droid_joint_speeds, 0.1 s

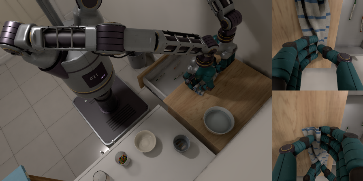R joints -32 90 22 53 -45 59 -114, 617 432 176, 0 1 -100, -100 0 0, 23, tips 0 -27 231, 37 25 234, 0 24 234, -37 24 234. L joints 69 57 48 89 107 -56 -171, 600 624 177, 1 0 -100, -100 0 -1, 0, tips 0 13 229, 37 -11 233, 0 -15 234, -37 -10 233. Torso joints 180. Camera 924 -135 1220, -46 22 -86, 65 74 -15

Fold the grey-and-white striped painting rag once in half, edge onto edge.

[0.00, 0.00, 0.00, 0.00, 0.00, 0.00, 0.00, 0.95, 0.000, 0.000, 0.000, 0.000, 0.000, 0.000, 0.000, 0.000, 0.000, 0.000, 0.000, 0.000, 0.00, 0.00, 0.00, 0.00, 0.00, 0.00, 0.00, 1.00, 0.000, 0.000, 0.000, 0.000, 0.000, 0.000, 0.000, 0.000, 0.000, 0.000, 0.000, 0.000, 0.000]
